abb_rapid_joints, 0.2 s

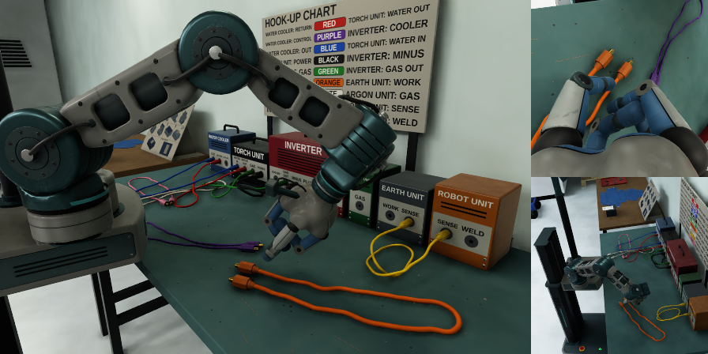R joints 92 -63 57 76 -61 74 -10, 381 -202 70, -36 48 -80, 80 60 0, 26, tips 0 -22 158, -12 0 129, 0 23 158, 23 0 97. Torso joints 594. Base. Camera 88 -726 391, 45 85 -28, 88 -47 -2
MoveAbsJ [92.1,-62.7,56.7,75.6,-61.4,74.0,-10.0], vmax, fine, tool0;
g_MoveTo 25.7;
Set_thumb [0.0,-22.2,157.7];
Set_index [-12.4,0.0,129.4];
Set_middle [0.0,22.5,157.9];
Set_ring [23.5,0.0,97.0];
Set_torso [593.8];
Set_base [0.0,0.0,0.0];

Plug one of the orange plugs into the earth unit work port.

MoveAbsJ [94.3,-65.7,56.9,76.1,-60.5,73.1,-10.5], vmax, fine, tool0;
Set_thumb [0.0,-21.8,156.9];
Set_index [-12.5,0.0,129.3];
Set_ring [24.0,0.0,98.7];
